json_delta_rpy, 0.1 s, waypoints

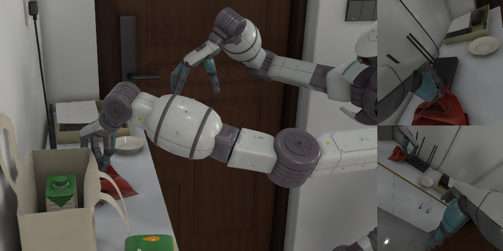R 682 -303 1111, 0 0 -100, 100 0 0, 119, tips 21 -12 152, 30 128 154, 6 129 154. L 1030 40 1011, -1 0 -100, -69 72 0, 0, tips 20 -47 153, 29 -64 155, 4 -58 153. Camera 1044 1404 1679, -18 -91 -37, -98 19 1

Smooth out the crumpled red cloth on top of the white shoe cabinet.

{"right": {"position": {"x": 1.7, "y": 1.8, "z": 0.5}, "grip": 0.88, "thumb": {"thumb_x": 0.0, "thumb_y": 9.1, "thumb_z": 1.0}, "index": {"index_x": 0.0, "index_y": -8.7, "index_z": 0.5}, "middle": {"middle_x": 0.0, "middle_y": -9.8, "middle_z": 0.0}}, "left": {"position": {"x": -5.9, "y": 1.1, "z": 21.9}, "rotation": {"roll": 0.1, "pitch": 0.0, "yaw": 0.0}, "thumb": {"thumb_x": 4.6, "thumb_y": -32.0, "thumb_z": -14.4}, "index": {"index_x": 0.2, "index_y": 22.4, "index_z": -10.8}, "middle": {"middle_x": 2.5, "middle_y": 8.2, "middle_z": -4.7}}}
